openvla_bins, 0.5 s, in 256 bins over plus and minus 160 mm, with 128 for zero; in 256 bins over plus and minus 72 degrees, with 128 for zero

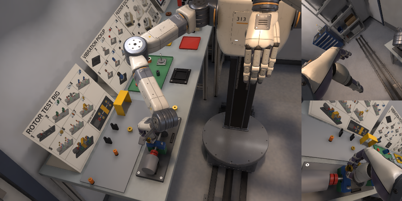R -5 161 1025, 16 67 72, -71 -43 56, 15, tips 16 31 125, 24 62 126, 7 59 125, -10 43 56, -22 42 51. L 271 -99 667, 16 67 73, 30 -73 61, 96, tips 15 12 123, 21 -106 124, 4 -106 125, -13 -107 122, -28 -104 102. Base. Camera 948, -16 -67 -73

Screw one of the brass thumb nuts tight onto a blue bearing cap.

126 123 123 120 94 90 88 124 105 132 129 147 131 129 143 131 128 127 130 128 128 129 128 128 128 128 128 128 255 128 128 128 128 128 128 128 128 128 128 128 128 128 128 128 128 128 128
